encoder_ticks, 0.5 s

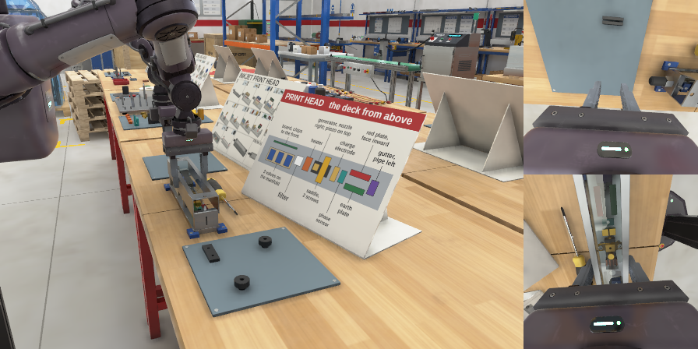R joints 113 19 -116 110 -66 14 87, 419 -46 971, 0 0 -100, -100 -2 0, 58. L joints 127 53 -131 121 -70 13 -28, 413 245 987, 0 0 -100, 0 -100 0, 36. Torso joints 756. Base. Camera 246 -1001 1329, 33 88 -34, 94 -35 0
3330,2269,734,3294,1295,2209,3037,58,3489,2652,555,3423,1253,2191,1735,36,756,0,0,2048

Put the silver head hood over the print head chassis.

3313,2264,725,3287,1304,2192,3034,48,3488,2652,555,3423,1253,2190,1735,36,756,0,0,2048
